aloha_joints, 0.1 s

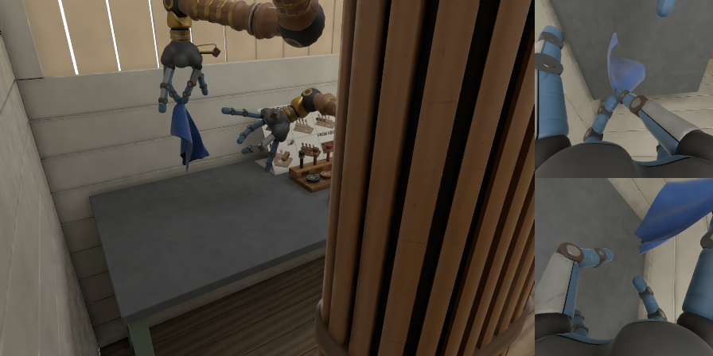R joints 60 16 -69 87 70 -67 8, 682 -64 226, 30 80 -52, 95 -26 15, 56, tips 0 -38 179, 146 0 157, 0 37 179, -146 0 158. L joints -54 63 78 89 -62 -97 8, 746 108 396, 6 2 -100, -80 -60 -6, 1, tips 0 -5 177, 120 0 176, 1 -25 176, -116 0 177. Torso joints 642. Base. Camera -368 453 640, 78 -46 -42, -51 -86 -1
[-0.947, 1.104, 1.360, 1.550, -1.076, -1.688, 0.133, 0.00, 0.000, -0.005, 0.177, 0.120, 0.000, 0.176, 0.001, -0.025, 0.176, -0.116, 0.000, 0.177, 1.055, 0.283, -1.210, 1.520, 1.213, -1.166, 0.147, 0.29, 0.000, -0.038, 0.179, 0.146, 0.000, 0.157, 0.000, 0.037, 0.179, -0.146, 0.000, 0.158, 0.642, 0.000, 0.000, 0.000]

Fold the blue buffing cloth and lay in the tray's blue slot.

[-0.935, 1.092, 1.350, 1.561, -1.061, -1.703, 0.040, 0.00, 0.000, -0.008, 0.174, 0.120, 0.000, 0.176, 0.000, -0.017, 0.173, -0.117, 0.000, 0.177, 1.038, 0.241, -1.179, 1.465, 1.291, -1.108, 0.082, 0.29, 0.000, -0.038, 0.179, 0.146, 0.000, 0.157, 0.000, 0.037, 0.179, -0.146, 0.000, 0.157, 0.642, 0.000, 0.000, 0.000]
